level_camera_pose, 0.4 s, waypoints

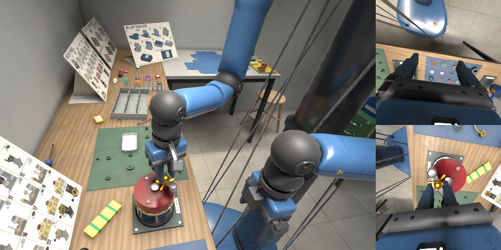R -21 465 369, 0 100 0, -86 0 -51, 26. L 202 453 244, 0 100 0, 21 0 -98, 94. Base. Camera 645, 6 61 79, 100 -9 0
R495616342500600500414500449026 L550613311500600500521500402094 B500500500

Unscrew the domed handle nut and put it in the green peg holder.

R495617342500600500402500522026 L551613311
